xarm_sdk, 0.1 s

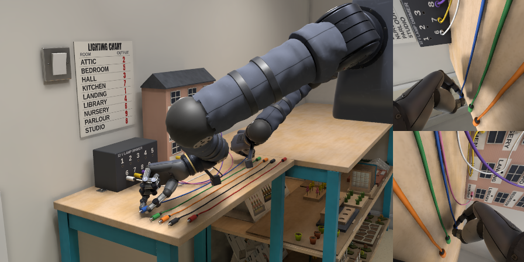R 516 -229 799, 5 -82 -58, 100 7 0, 0, tips 15 36 125, 16 58 125, 7 45 64, -10 42 57, -22 41 52. L 489 337 804, -3 82 -57, -100 -4 0, 1, tips 15 -35 124, 16 -57 126, 6 -45 64, -10 -41 57, -21 -41 52. Base. Camera -183 1057 1199, 57 -79 -21, -81 -58 -1
right.set_servo_cartesian([515.6, -228.8, 799.5, -179.6, 54.8, 94.3])
right.set_gripper_position(3)
right.move_thumb(14.9, 35.8, 124.7)
right.move_index(15.8, 57.6, 125.4)
right.move_middle(6.9, 44.5, 63.8)
right.move_ring(-9.9, 41.7, 57.0)
right.move_little(-21.5, 40.8, 51.8)
left.set_servo_cartesian([488.5, 337.1, 804.1, -179.8, 55.1, -87.4])
left.set_gripper_position(8)
left.move_thumb(15.1, -34.8, 124.2)
left.move_index(16.0, -56.9, 125.9)
left.move_middle(6.5, -44.6, 63.6)
left.move_ring(-9.8, -41.3, 57.2)
left.move_little(-21.5, -40.9, 52.0)
base.move(0.0, 0.0, 0.0)

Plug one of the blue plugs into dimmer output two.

right.set_servo_cartesian([516.8, -226.8, 811.3, -179.6, 54.8, 95.5])
right.set_gripper_position(0)
right.move_thumb(15.9, 42.2, 122.6)
right.move_index(16.8, 52.6, 123.4)
right.move_middle(6.9, 44.5, 65.3)
right.move_ring(-9.9, 42.6, 58.1)
right.move_little(-20.9, 40.4, 52.2)
left.set_servo_cartesian([489.9, 335.9, 815.3, -179.7, 55.1, -88.4])
left.set_gripper_position(5)
left.move_thumb(16.0, -40.6, 122.7)
left.move_index(17.0, -50.1, 124.0)
left.move_middle(6.5, -44.6, 65.1)
left.move_ring(-9.9, -42.2, 58.2)
left.move_little(-21.4, -40.7, 53.1)
